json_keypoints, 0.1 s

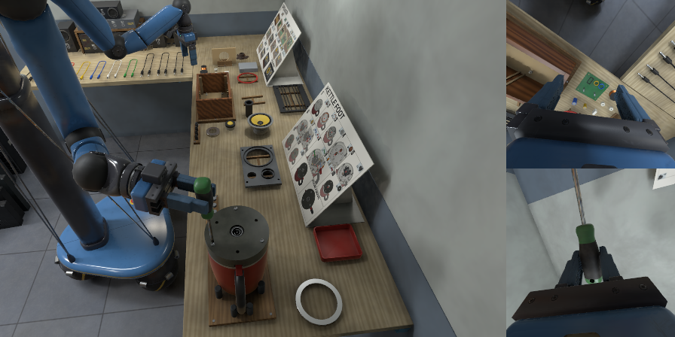R 337 -718 387, 82 -56 -9, 57 83 0, 33. L 520 309 170, 0 0 -100, -16 99 0, 94. Base. Camera 280 -1103 841, 26 66 -70, 93 -37 0
{"right": {"points": [238.2, -650.0, 397.4, 321.8, -739.4, 386.8, 351.8, -695.6, 386.6]}, "left": {"points": [520.4, 309.2, 290.2, 511.2, 365.4, 170.1, 529.4, 252.9, 170.2]}, "base": [0.0, 0.0, 0.000]}

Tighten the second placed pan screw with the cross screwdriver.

{"right": {"points": [238.0, -649.2, 397.2, 323.4, -736.0, 386.5, 349.8, -697.5, 386.4]}, "base": [0.1, -0.1, 0.000]}
